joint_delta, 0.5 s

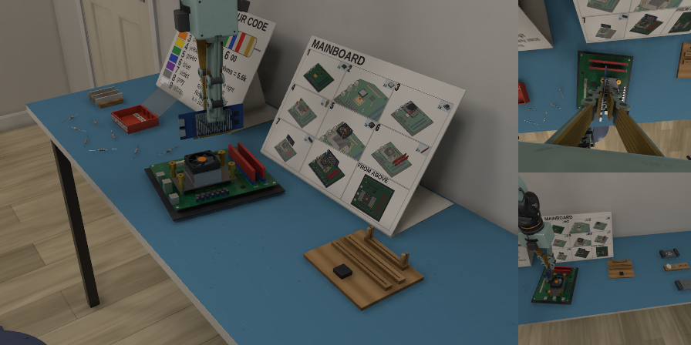R joints 24 38 122 -1 20 -8, 617 -258 179, 0 -1 -100, -25 -97 1, 11. Torso joints 232. Camera 75 -1125 632, 52 68 -51, 79 -61 0

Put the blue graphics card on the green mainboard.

R450497547509460516489
